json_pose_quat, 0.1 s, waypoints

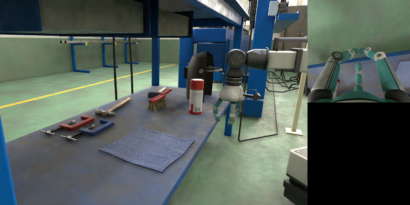R 365 483 376, 1 -1 -100, -6 100 -1, 28, tips 0 -10 147, 9 5 147, -39 22 146. Camera -339 1044 685, 91 -31 -27, -32 -95 1
{"arm": {"position": [0.365, 0.483, 0.376], "rotation": [0.003, -0.028, 1.000, -0.003], "gripper": 0.028, "thumb": [0.000, -0.010, 0.147], "index": [0.009, 0.005, 0.147], "middle": [-0.039, 0.022, 0.146]}}

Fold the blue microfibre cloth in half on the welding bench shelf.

{"arm": {"position": [0.323, 0.552, 0.376], "rotation": [0.000, 0.000, 1.000, 0.000], "gripper": 0.029, "middle": [-0.040, 0.023, 0.147]}}
